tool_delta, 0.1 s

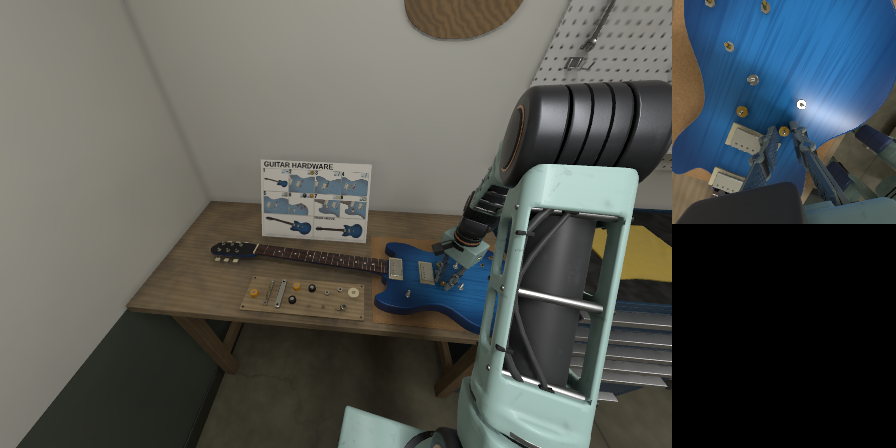R 334 615 426, -1 100 -1, 53 0 -85, 23. Base. Head 15 42. Camera 687, 0 67 74, 100 0 0

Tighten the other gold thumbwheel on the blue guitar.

R500500499500500447500 B500500500
